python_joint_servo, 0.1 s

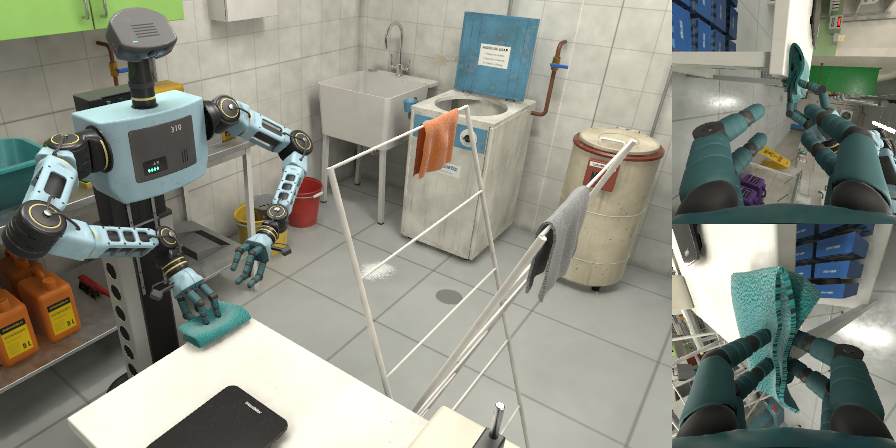R joints 82 47 -126 131 8 -75 -68, 431 -152 870, 71 0 -70, -70 0 -71, 14, tips 19 -19 129, 19 11 127, -19 11 127, -19 -18 129. L joints 34 57 -79 115 -37 9 -100, 381 11 893, 29 -91 -31, 10 -29 95, 40, tips 19 28 132, 19 -28 131, -19 -28 131, -19 28 131. Torso joints 732. Camera 1311 -775 1701, -54 69 -48, 78 63 2
right.servo_j([1.424, 0.816, -2.199, 2.281, 0.138, -1.301, -1.188])
right.gripper.move(0.014)
right.move_thumb(0.019, -0.019, 0.129)
right.move_index(0.019, 0.011, 0.127)
right.move_middle(-0.019, 0.011, 0.127)
right.move_ring(-0.019, -0.018, 0.129)
left.servo_j([0.591, 0.995, -1.379, 2.011, -0.642, 0.154, -1.743])
left.gripper.move(0.040)
left.move_thumb(0.019, 0.028, 0.132)
left.move_index(0.019, -0.028, 0.131)
left.move_middle(-0.019, -0.028, 0.131)
left.move_ring(-0.019, 0.028, 0.131)
torso.move(0.732)

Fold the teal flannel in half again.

right.servo_j([1.433, 0.817, -2.193, 2.271, 0.159, -1.287, -1.200])
right.gripper.move(0.000)
right.move_thumb(0.019, -0.009, 0.127)
right.move_index(0.019, 0.003, 0.124)
right.move_middle(-0.019, 0.003, 0.124)
right.move_ring(-0.019, -0.003, 0.124)
left.servo_j([0.595, 0.994, -1.381, 2.010, -0.641, 0.155, -1.741])
left.gripper.move(0.041)
left.move_index(0.019, -0.029, 0.131)
